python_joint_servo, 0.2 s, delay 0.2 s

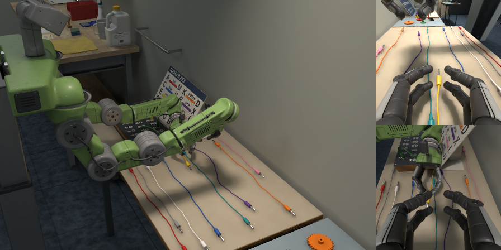R joints 3 26 55 33 97 -140 69, 626 -65 173, 2 65 -76, 100 -3 0, 21, tips 18 -19 147, 18 18 147, -18 18 146, -18 -19 146. L joints 3 22 44 26 104 -125 39, 586 9 66, -13 -86 -49, -99 14 0, 21, tips 18 19 146, 18 -18 147, -18 -18 147, -18 19 146. Torso joints 629. Base. Camera -111 -1356 1051, 40 78 -49, 89 -45 1
right.servo_j([0.059, 0.451, 0.967, 0.569, 1.699, -2.435, 1.196])
right.gripper.move(0.021)
right.move_thumb(0.018, -0.019, 0.147)
right.move_index(0.018, 0.018, 0.147)
right.move_middle(-0.018, 0.018, 0.146)
right.move_ring(-0.018, -0.019, 0.146)
left.servo_j([0.053, 0.376, 0.762, 0.448, 1.819, -2.179, 0.679])
left.gripper.move(0.021)
left.move_thumb(0.018, 0.019, 0.146)
left.move_index(0.018, -0.018, 0.147)
left.move_middle(-0.018, -0.018, 0.147)
left.move_ring(-0.018, 0.019, 0.146)
torso.move(0.629)
base.move(0.000, 0.000, 0.000)

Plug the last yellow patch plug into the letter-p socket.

right.move_index(0.018, 0.019, 0.147)
right.move_ring(-0.018, -0.020, 0.147)
left.servo_j([0.050, 0.403, 0.646, 0.436, 1.806, -2.094, 0.554])
left.move_index(0.018, -0.019, 0.147)
left.move_middle(-0.018, -0.019, 0.146)
left.move_ring(-0.018, 0.019, 0.147)
